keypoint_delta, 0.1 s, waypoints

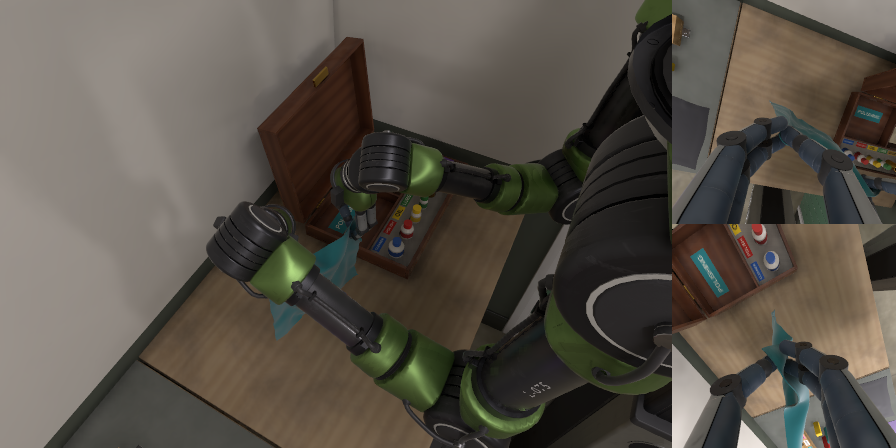R 10 711 542, 0 100 0, 63 0 -78, 0, tips 0 -8 146, 12 4 148, -12 5 147. L -133 670 426, -14 98 13, 31 -8 95, 0, tips 0 5 147, 12 -5 147, -12 -3 148. Base. Camera 983, -3 79 61, 100 3 0

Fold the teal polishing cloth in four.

R499497504497500497497500497t500511495i500491495m500493497 L491505506509503495513503484t500494497i500504498m500506497 B500499500
